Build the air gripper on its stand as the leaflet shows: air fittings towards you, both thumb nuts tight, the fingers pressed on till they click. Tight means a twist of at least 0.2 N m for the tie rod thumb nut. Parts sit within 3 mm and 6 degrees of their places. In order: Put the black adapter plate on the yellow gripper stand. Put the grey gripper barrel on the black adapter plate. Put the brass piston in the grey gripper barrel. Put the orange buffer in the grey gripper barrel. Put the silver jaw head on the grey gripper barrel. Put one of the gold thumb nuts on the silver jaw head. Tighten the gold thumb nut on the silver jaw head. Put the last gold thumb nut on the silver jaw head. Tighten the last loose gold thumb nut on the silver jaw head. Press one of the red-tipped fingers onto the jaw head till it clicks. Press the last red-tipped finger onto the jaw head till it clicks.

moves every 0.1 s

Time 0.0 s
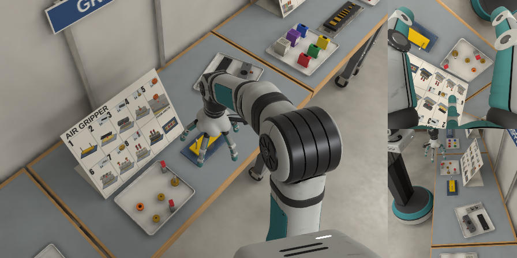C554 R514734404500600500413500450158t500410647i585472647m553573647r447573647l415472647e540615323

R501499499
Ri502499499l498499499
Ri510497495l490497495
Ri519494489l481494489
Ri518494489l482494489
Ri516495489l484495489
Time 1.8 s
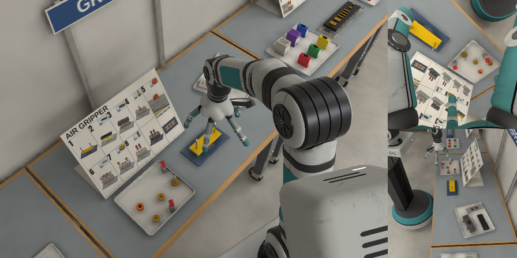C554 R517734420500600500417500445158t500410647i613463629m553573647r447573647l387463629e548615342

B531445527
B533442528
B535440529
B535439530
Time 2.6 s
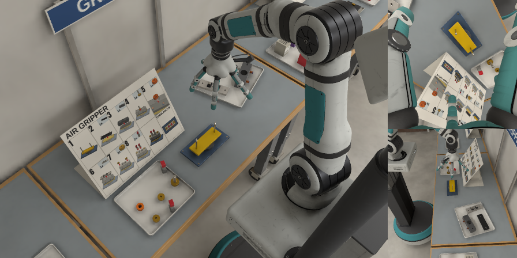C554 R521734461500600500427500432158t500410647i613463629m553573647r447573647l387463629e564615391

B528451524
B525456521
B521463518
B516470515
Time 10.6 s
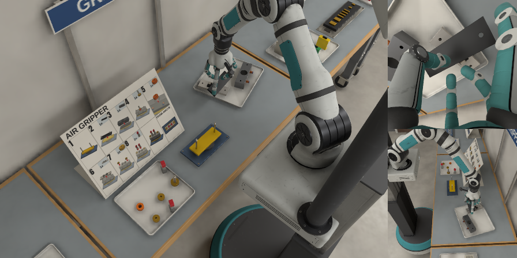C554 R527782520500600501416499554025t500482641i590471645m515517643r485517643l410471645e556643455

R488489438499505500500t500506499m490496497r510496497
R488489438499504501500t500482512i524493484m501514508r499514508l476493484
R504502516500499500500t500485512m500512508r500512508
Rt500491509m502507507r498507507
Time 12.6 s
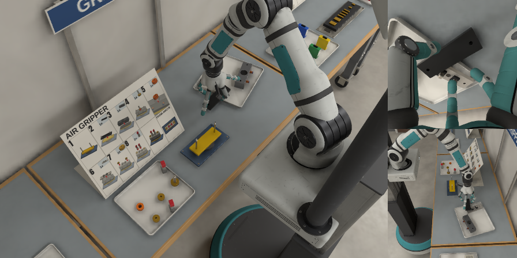C554 R522791504509598516427496568067t500458647i613464629m524533646r475533647l387464630e548643449

Rr500501500
hold
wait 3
R501500500
R502500501
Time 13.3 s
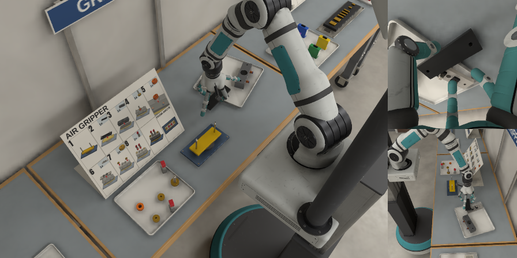C554 R522792504510598516427496568068t500458647i613464629m525534647r475534647l387464630e547643449

hold
hold
R501500499
R501505500
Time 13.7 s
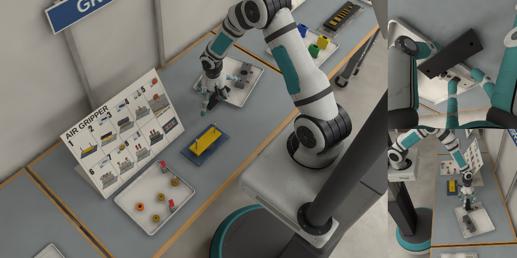C554 R522792504510598516427496568068t500458647i613464629m525534647r475534647l387464630e547644450

R502510501499500501500
R502513502499501502500
R502513503499501502500
R502512502498500501500
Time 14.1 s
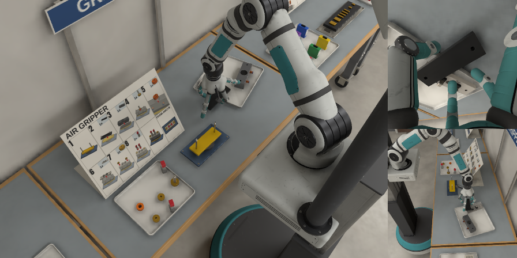C554 R523797505508599515428496569068t500458647i613464629m525534647r475534647l387464630e546647453

R501509501
R501506501499500501500
R501504500
R501502500
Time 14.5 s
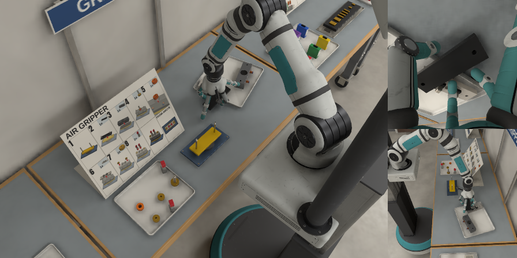C554 R523800505507599513428497569068t500458647i613464629m525534647r475534647l387464630e546650455

hold
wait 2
Rt500504500m498497500r502497500
Rt500506500m497496500r503496500
Rr503496500
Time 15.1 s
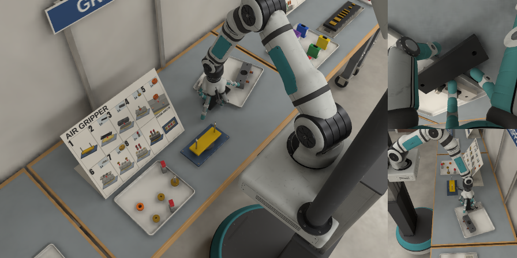C554 R523801505507599513428497569063t500461647i613464629m523532646r477532647l387464630e546650455

Rt500506500m497496500r503496500
Rt500506500m497496500r503496500
Rt500506500m497496500r503496500
Rt500506500m497496500r503496500
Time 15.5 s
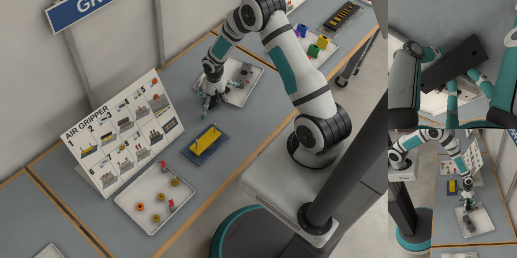C554 R523801505507599513428497569051t500468647i613464629m520528647r480528647l387464630e546650455

Rt500506500m497496500r503496500
Rt500502499m500499500r500499500
Rt500510495i499500501m495493497r505493497l501500501
Rt500519490i496501504m491487493r509486493l504501503
Rt500525487i493502506m487482490r513482490l507502506
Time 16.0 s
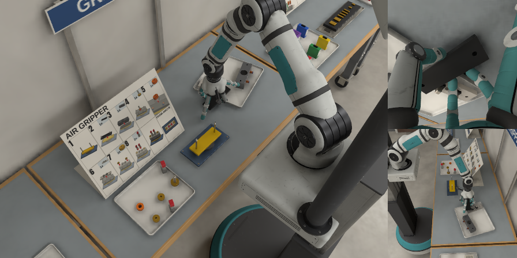C554 R523801505507599513428497569046t500471646i612464630m518526646r482526647l389464631e546650455

Rt500523488i493502506
Rt500523488i494502505m490482491r511482490l506502505
Ri494502505m493482492r508481491l506502505
Ri494502505l506502505
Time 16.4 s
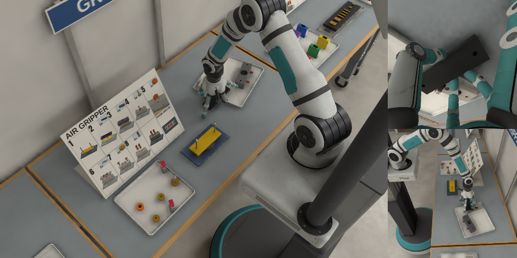C554 R523801505507599513428497569043t500472646i604466637m515525645r485526646l396466637e546650455

Rr507481491l506502504
R501495498500500501500m494482492l503501502
R500489496499500501500
R498478488498500501500r506481491l502501501
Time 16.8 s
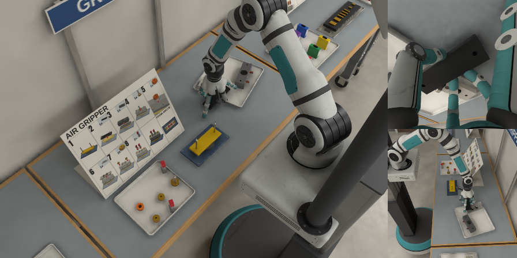C554 R523799505506599512428496569043t500472646i600468640m516525645r484526646l401468640e547649454

R495467475497500502500
R492462460497500502500
R489463448497499501500m495481492r506480491l504501502
R488467441497499501500
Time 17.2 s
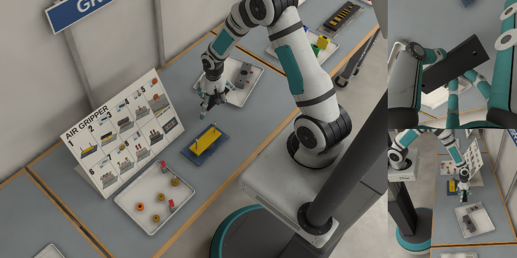C554 R519785489504600508428497569043t500471646i600468640m516525645r484525646l404469642e549635442

R487471438497500501500
R486476437497500502500m496481492r505480491l503501502
R486481436497500502500
R488489440497500501500
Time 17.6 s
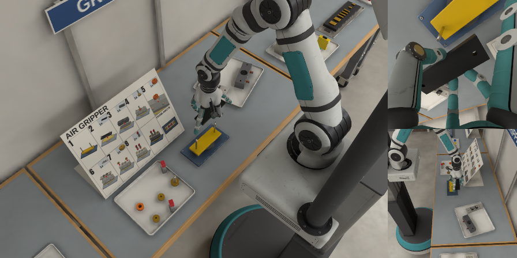C554 R513774462502600505427498569043t500471646i600468640m516525645r484525646l407470644e551624425

R490499449497499501500m497481492r504479491l501500500
R493506464496499502500
R497507481496500502500
R500505494r503479491l501501500
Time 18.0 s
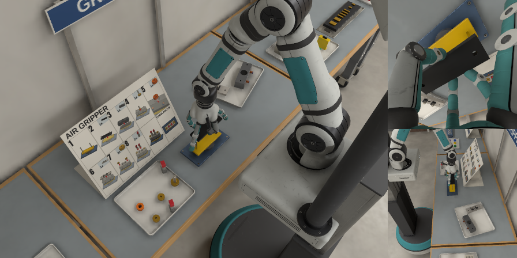C554 R510776446500600501427499568043t500471646i600468640m516525645r484525646l409470644e549623419

R501502499m498481492l502501501
hold
hold
R501499500499500501500
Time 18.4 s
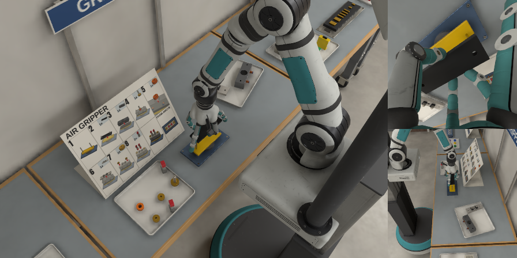C554 R510776446500600500427500568042t500471646i600468640m516524645r484525646l410471645e548623419

R501500500498500502500t500524487m499481493r502480492
R502501500498500503500
R503503500
R502504500
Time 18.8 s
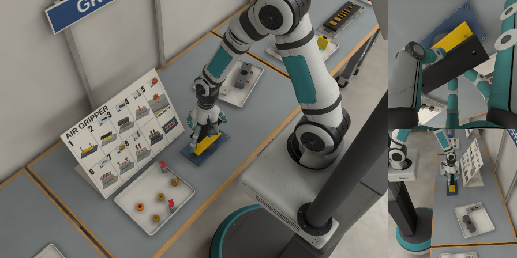C554 R510777446497600498427499568043t500471646i600468640m516524645r483525646l411471645e548623420

R501504500500499501500
R501503500m500481493r501480492
R502504500
R501504500
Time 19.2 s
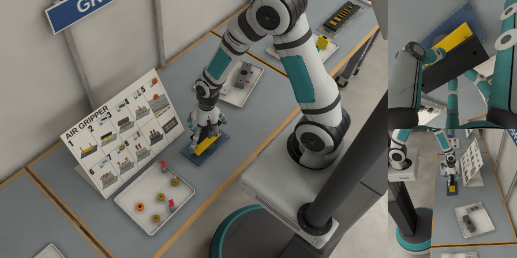C554 R510779446496600498426499568043t500470646i600468640m516524645r483524646l411471645e547624421

R501504500
R501504500m501481493
R502504500
R502504500
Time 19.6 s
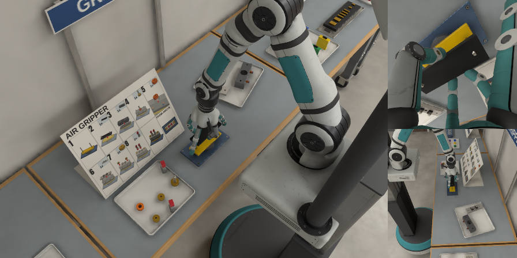C554 R509782446496600498426499568043t500470646i600468640m516524645r483524646l411471645e546626423

Rt500525487m502481493r500480492
hold
hold
R501505500
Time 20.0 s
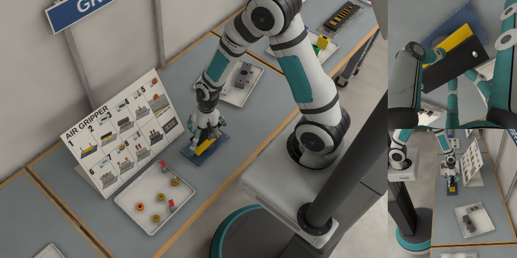C554 R510782446496600498427499568043t500470647i600468640m517524645r483524646l411471645e545626423

R501511500
R502518500m503481494r499480493
R502523500
R502522500
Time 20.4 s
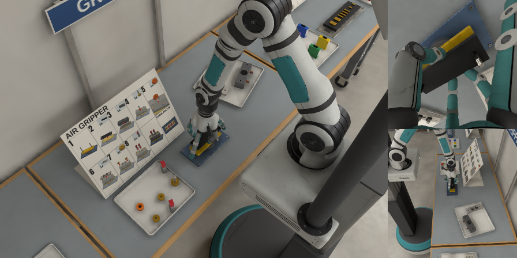C554 R510790446497600498427499568043t500470647i600468640m517524646r483524646l411471645e540631427

R502516500
R502509500
R501505500
R501502500500500500500
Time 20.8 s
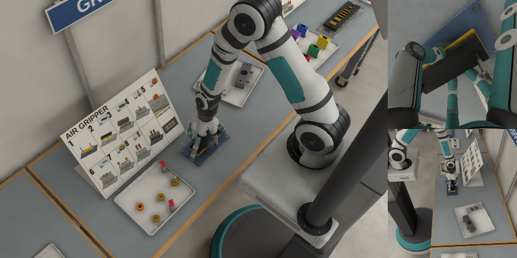C554 R510795446496600498427498568043t500470647i600468640m517524646r483524645l411471645e537635429

Rr498480493
hold
hold
R501499500500500500500
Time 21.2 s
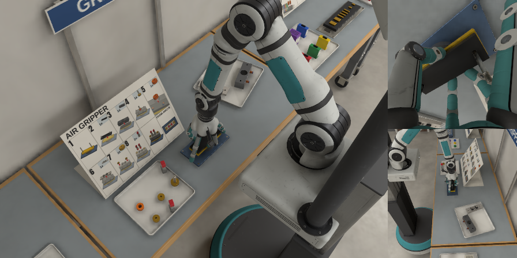C554 R509795446496600499427498568043t500470647i600468640m517523645r483523645l411471645e537635429

Rt500526486m504482494r497481494
hold
hold
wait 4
R502500500t500519491m503487496r498486496
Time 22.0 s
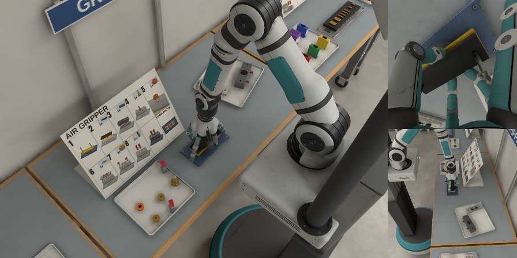C554 R509795446496600499427498568043t500470647i600468640m517523646r483524645l411471645e537635429

R502501499499500500500t500506498m501496499r499496499
Rt500499500m500501500r499500500
Rm501501500r499501500
Rt500500499
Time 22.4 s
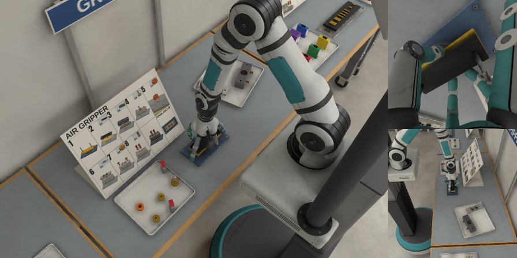C554 R509795446496600498427498568045t500467647i600468640m517525646r483524645l411471645e537635429

Rt500500499m502500500r498501501
R502501500t500497500m503502500r497503501
R502500500t500493499i505498496m506506500r493507501l491497495
R502494500t500490500i507498495m508510501r490512502l487496492
R503487502t500493500i510497492m505507501r489513502l484495490
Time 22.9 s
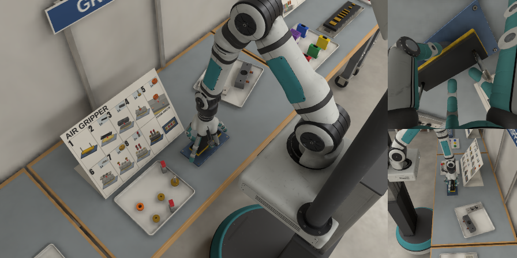C554 R510794446497600498427499568064t500459646i604466637m524532646r476532646l402468640e537635429

R507475510500499500500r496505501l487496491
R512467521500497499500i506498495r500501500l490496492
R518464535500496499500i504498496r502498500l492497494
R523466545500495499500
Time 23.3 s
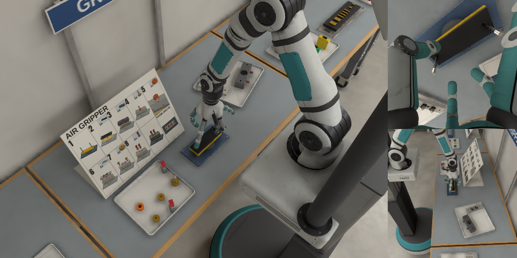C554 R515780457497600498424499565069t500458647i611464631m525533647r475535647l390464631e548627427

R527473552501494499500
R528482555501493499500i503499497
R529494557501493499500l499500499
R530504558500493499500
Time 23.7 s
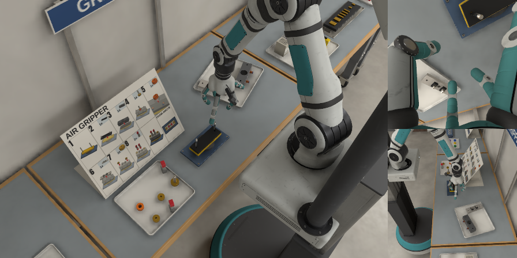C554 R527774480498600498417500556068t500458647i611464630m525533647r475534647l388464630e558625434

R531511558500493499500
R531513559501493499500
R531513559502493499500
R531512559502493499500
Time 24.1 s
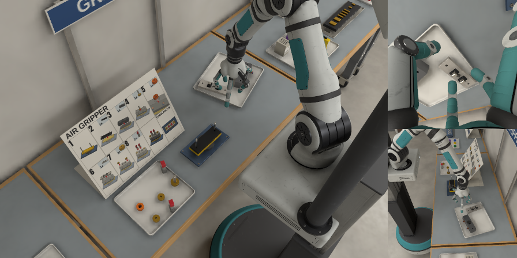C554 R540779506499600498412500547068t500458647i612463630m525533647r475534647l388464629e563634448

R530513559501494499500
R530515558501494499500
R529515556501493499500
R527514551501494500500
